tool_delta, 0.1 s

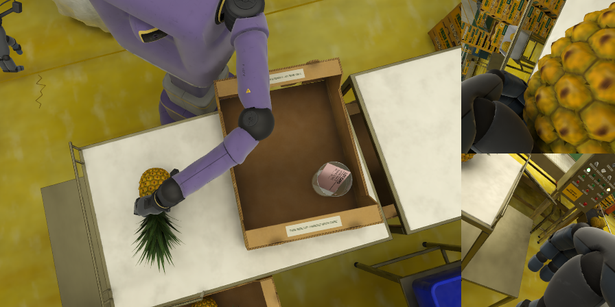R -630 995 470, 0 100 0, -1 0 -100, 34, tips 17 15 106, 26 65 107, 7 65 107. L -248 1154 33, 3 94 -33, 100 0 8, 54, tips 17 5 106, 26 -65 107, 7 -65 107. Camera 1228, 0 98 18, 100 0 0

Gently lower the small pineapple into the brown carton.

R500499500500500500501t500500500i500501500m500500500 L506500486500486501485t498468501i500527488m500517494
